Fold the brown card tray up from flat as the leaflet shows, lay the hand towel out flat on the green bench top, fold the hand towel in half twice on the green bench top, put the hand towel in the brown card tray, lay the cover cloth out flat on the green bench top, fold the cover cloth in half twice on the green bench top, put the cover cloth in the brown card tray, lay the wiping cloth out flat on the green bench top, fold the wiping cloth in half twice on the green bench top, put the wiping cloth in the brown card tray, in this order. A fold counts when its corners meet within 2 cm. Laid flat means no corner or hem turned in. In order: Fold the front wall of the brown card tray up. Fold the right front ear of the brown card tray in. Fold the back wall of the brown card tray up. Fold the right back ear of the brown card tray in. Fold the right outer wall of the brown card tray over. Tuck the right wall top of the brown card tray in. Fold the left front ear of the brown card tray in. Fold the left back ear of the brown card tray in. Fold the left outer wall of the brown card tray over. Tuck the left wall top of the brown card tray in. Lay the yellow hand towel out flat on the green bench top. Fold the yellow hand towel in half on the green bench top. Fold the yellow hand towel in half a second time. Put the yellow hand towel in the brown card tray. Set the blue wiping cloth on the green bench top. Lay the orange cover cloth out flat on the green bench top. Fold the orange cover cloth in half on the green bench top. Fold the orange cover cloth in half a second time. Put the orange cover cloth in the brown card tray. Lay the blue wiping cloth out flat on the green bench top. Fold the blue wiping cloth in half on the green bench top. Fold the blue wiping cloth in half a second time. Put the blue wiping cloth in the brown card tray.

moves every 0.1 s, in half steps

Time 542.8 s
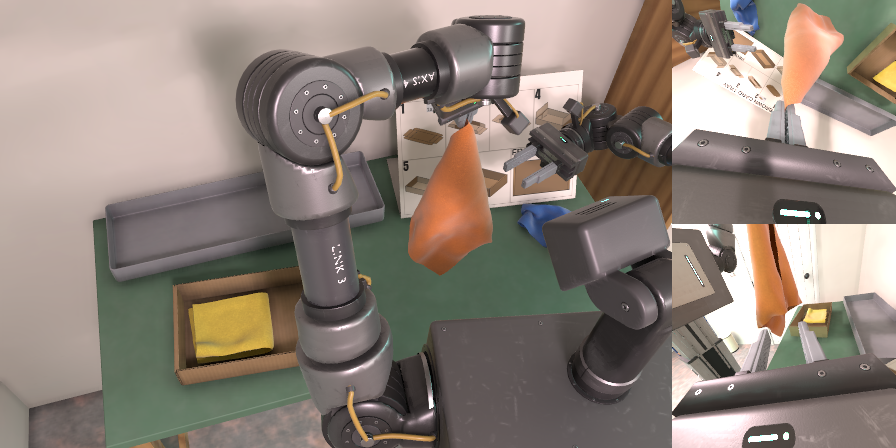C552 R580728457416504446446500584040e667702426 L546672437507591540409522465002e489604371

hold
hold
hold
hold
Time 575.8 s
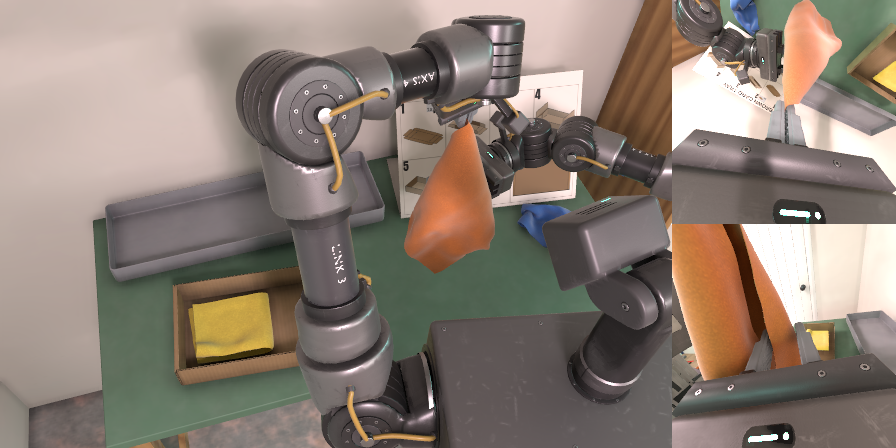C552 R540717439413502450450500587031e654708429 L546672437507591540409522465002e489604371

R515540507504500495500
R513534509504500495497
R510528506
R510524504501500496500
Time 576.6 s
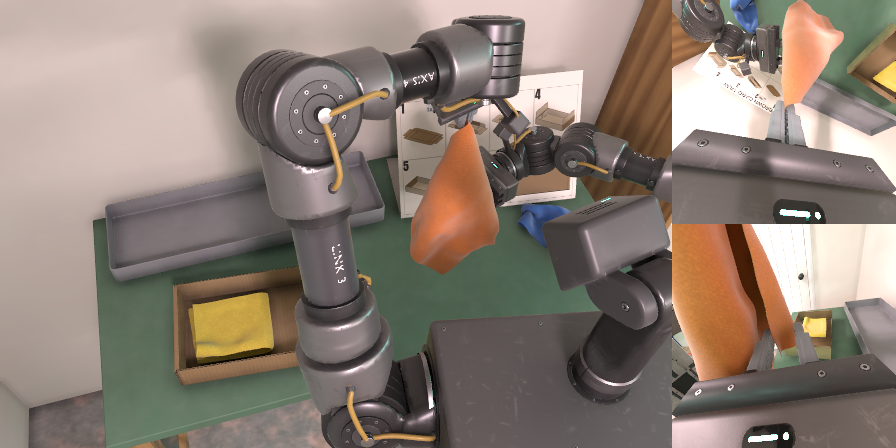C552 R543726441414507450450500587028e655708428 L546672437507591540409522465002e489604371

hold
hold
hold
hold
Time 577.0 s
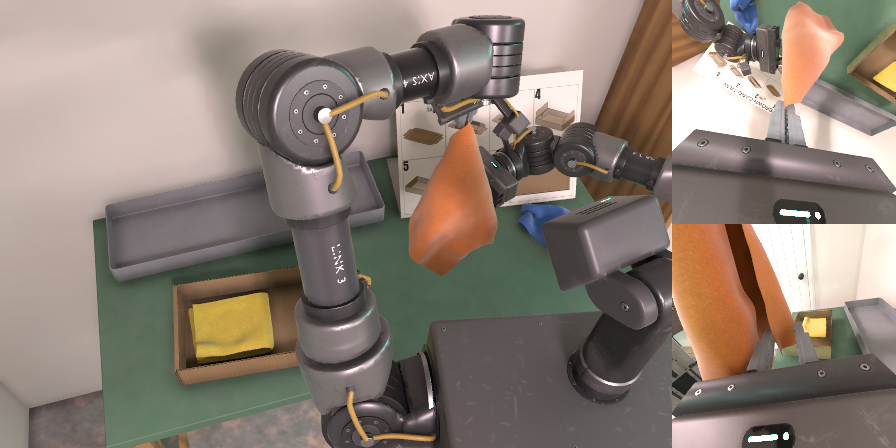C552 R543726441414507450450500587028e655708428 L546672437507591540409522465002e489604371

hold
hold
hold
hold
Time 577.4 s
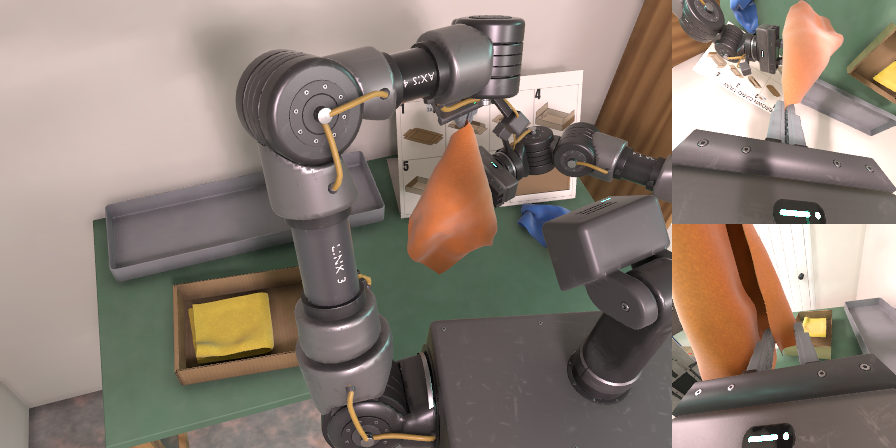C552 R543726441414507450450500587028e655708428 L546672437507591540409522465002e489604371

hold
hold
hold
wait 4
R501504496
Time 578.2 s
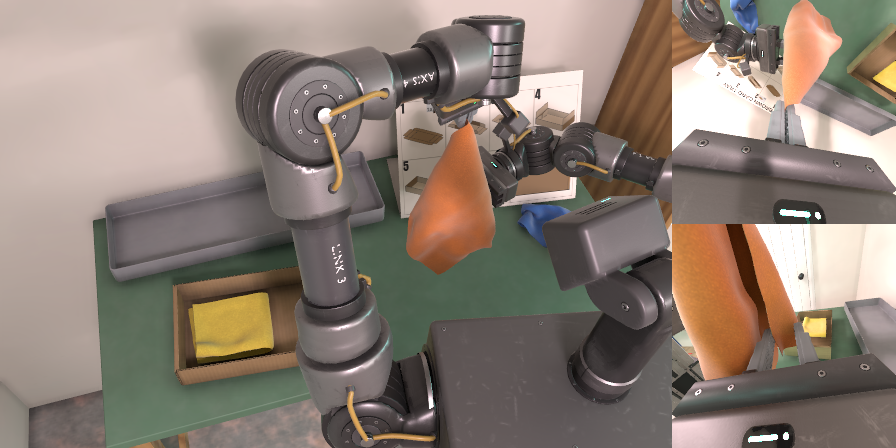C552 R543726441414507450450500587028e655708428 L546672437507591540409522465002e489604371

R501510493500500500492
R501512493
R501510496
R501506498
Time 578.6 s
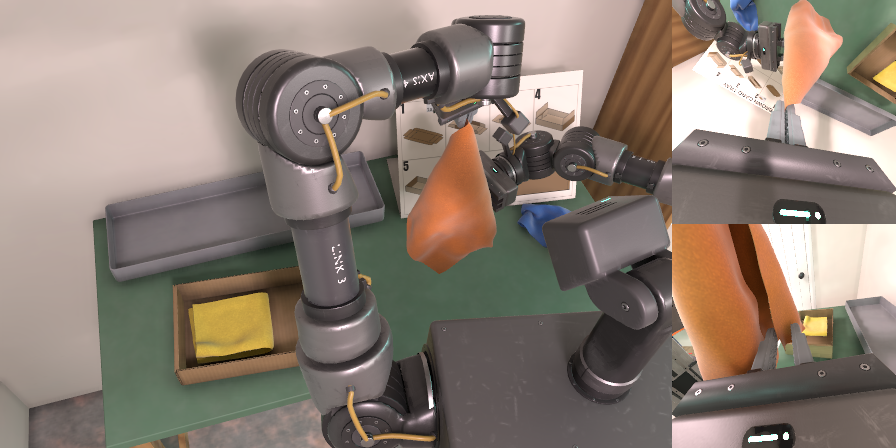C552 R543728440414507450450500587020e655709428 L546672437507591540409522465002e489604371

hold
hold
R501500498500500500490
hold
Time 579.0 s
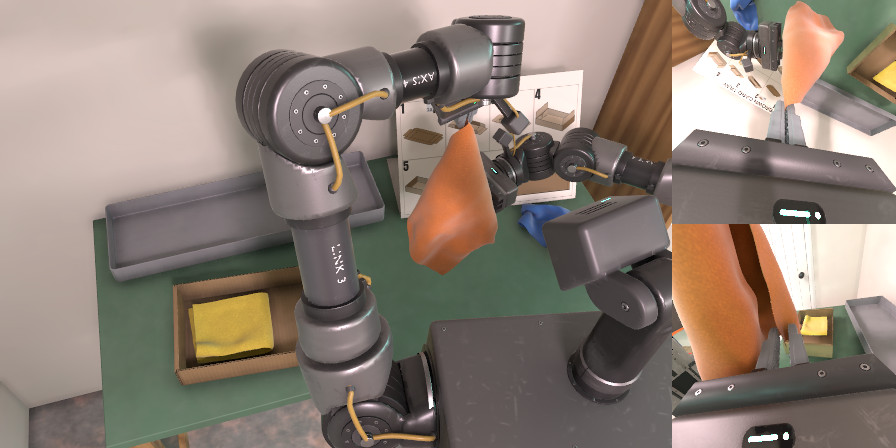C552 R544729440414507450450500587010e656709428 L546672437507591540409522465002e489604371

R500500500
hold
R500500500500500500490
hold
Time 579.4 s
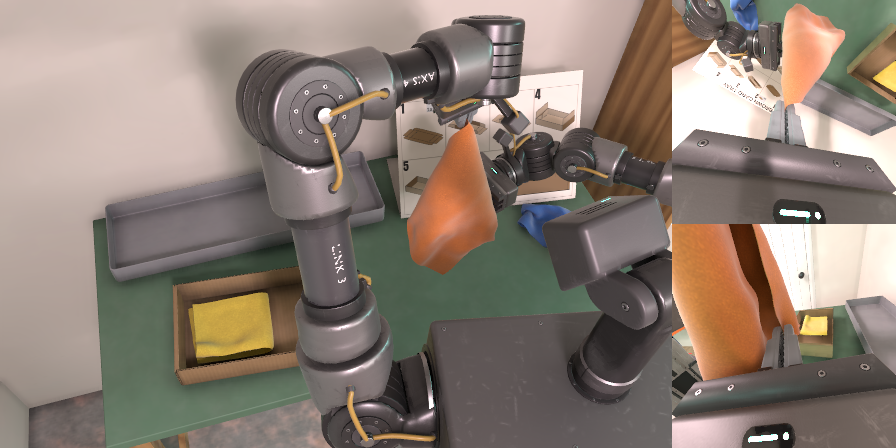C552 R544729440414507450450500587002e656709428 L546672437507591540409522465002e489604371

hold
hold
hold
hold
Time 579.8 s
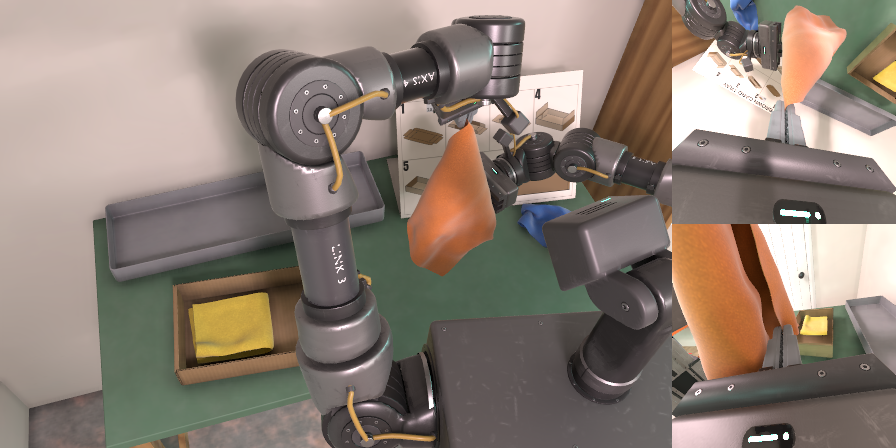C552 R544729440414507450450500587001e656709428 L546672437507591540409522465002e489604371

hold
hold
hold
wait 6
R509498505504502495500 L497500497500498497500
